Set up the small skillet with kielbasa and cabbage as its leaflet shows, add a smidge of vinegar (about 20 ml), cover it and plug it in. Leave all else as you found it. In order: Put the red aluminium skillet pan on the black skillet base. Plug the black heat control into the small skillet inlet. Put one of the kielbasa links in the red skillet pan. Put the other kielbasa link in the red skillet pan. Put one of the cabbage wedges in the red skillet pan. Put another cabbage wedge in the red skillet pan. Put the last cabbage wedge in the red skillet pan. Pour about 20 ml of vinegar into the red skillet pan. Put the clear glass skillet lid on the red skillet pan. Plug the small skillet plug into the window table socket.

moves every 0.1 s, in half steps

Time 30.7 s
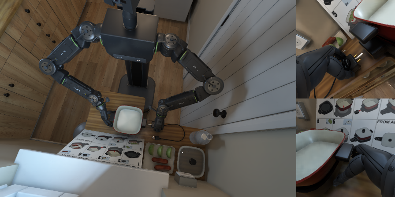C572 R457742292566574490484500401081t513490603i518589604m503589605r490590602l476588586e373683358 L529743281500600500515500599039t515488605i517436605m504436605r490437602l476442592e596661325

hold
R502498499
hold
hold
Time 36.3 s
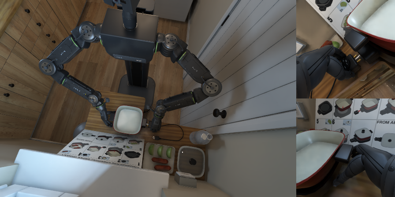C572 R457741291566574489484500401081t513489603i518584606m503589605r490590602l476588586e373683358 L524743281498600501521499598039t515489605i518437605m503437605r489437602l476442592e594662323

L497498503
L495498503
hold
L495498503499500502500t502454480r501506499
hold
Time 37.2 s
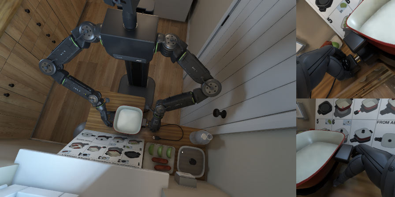C572 R457741291566574489484500401081t513489603i517583606m503589605r490590602l476588586e373683358 L523743281497600501521500598039t513489604i518437605m503437606r490437602l476442592e593662323

L495498503
L495500503500496500500
Ri501493502
L495498503
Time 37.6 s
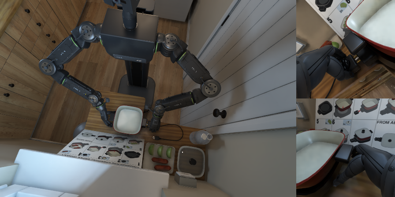C572 R457741291566574489484500401081t513489603i517584606m503589605r490590602l476588586e373683358 L522743281497600501519500598040t512489604i518437605m503437606r490437602l476442592e592662322

L495498503
Ri501493501
L495498503
Ri501494501
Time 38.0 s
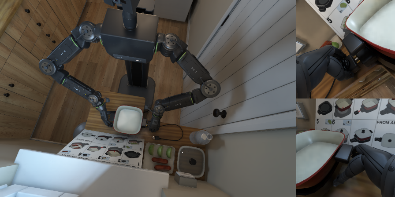C572 R457741291566574489484500401081t513489603i517583606m503589605r490590602l476588586e373683358 L522743281498600501519500598040t512489604i518437605m503437606r490437602l476442592e592663322

L495498505
Ri502494501 L495498505
L493498504
L493498504
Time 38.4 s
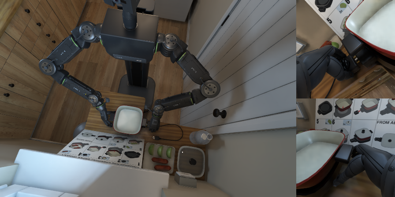C572 R457741291566574489484500401081t513489603i517583606m503589605r490590602l476588586e373683358 L522743281498600501519500598040t512489604i518437605m503436606r490436602l476442592e592663322

L493498504498500501500
L493498504
Ri502493502 L493498504
L493498504500498500500
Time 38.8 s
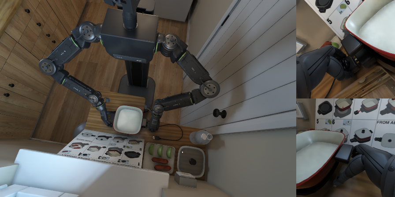C572 R457741291566575489483500401081t513489603i517583606m503589605r490590602l476588586e373683358 L521743281497600500518501598040t511489604i518437605m503436606r490436602l476442592e592663321

Ri502492502 L491498504
hold
Ri502493501 L493498504
Lt507454480m501515495
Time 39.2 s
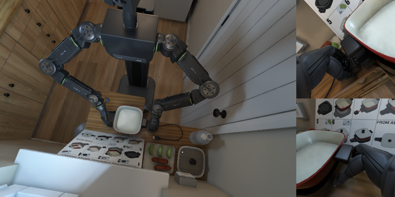C572 R457741291566575489483500401081t513489603i517583606m503589605r490590602l476588586e373683358 L521743281498600500517501598040t510489604i518437605m503436606r490436602l476442592e591663321

Ri502494501 L495496503498500501500
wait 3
R499498502500500500500 L499498502500500500500
hold
Ri502493501 Lt508453480
